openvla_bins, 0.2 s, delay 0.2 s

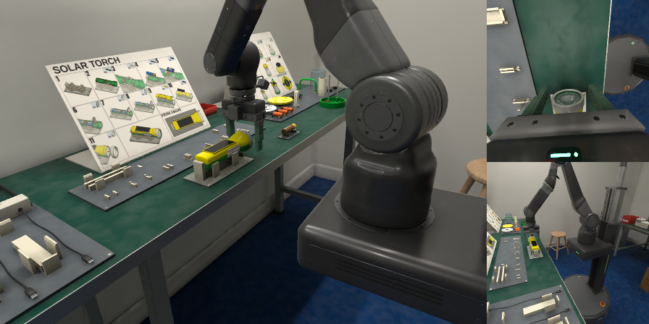R 5 -51 923, 5 91 41, 80 21 -56, 80. Base. Camera 370, -5 -91 -41

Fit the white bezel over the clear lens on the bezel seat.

130 122 128 128 128 128 255 128 128 128
